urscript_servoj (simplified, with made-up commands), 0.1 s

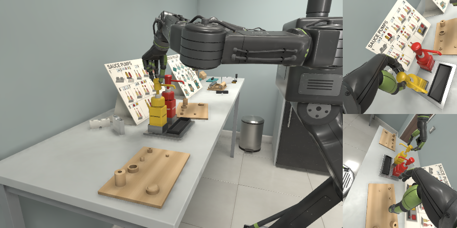R joints 96 71 -82 108 115 -71 -31, 428 -250 241, 0 0 -100, 38 92 0, 83, tips 14 -2 124, 23 96 126, 6 95 126, -10 40 66, -22 39 59. L joints 90 33 -78 95 78 -67 23, 540 47 222, 0 -1 -100, -76 65 -1, 26, tips 14 -26 124, 24 -66 125, 6 -68 125, -10 -43 56, -22 -42 51. Torso joints 454. Base. Camera 232 896 372, 27 -91 -31, -96 -29 0
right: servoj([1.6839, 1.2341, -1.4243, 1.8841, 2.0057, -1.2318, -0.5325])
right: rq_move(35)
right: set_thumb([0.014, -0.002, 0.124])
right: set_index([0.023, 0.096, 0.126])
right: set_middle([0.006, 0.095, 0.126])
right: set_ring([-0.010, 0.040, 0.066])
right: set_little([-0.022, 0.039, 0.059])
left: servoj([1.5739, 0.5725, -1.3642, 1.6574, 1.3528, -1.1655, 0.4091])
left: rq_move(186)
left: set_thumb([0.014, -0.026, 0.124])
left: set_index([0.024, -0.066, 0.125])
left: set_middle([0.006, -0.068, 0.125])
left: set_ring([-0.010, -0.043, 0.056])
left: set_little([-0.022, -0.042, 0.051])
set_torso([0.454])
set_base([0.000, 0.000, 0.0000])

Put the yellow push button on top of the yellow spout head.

right: set_thumb([0.015, -0.002, 0.125])
right: set_middle([0.006, 0.096, 0.126])
right: set_little([-0.021, 0.039, 0.059])
left: servoj([1.5725, 0.5711, -1.3651, 1.6560, 1.3517, -1.1647, 0.4092])
left: rq_move(226)
left: set_thumb([0.015, -0.038, 0.121])
left: set_index([0.023, -0.061, 0.124])
left: set_middle([0.006, -0.061, 0.123])
left: set_ring([-0.010, -0.042, 0.056])
left: set_little([-0.022, -0.042, 0.050])
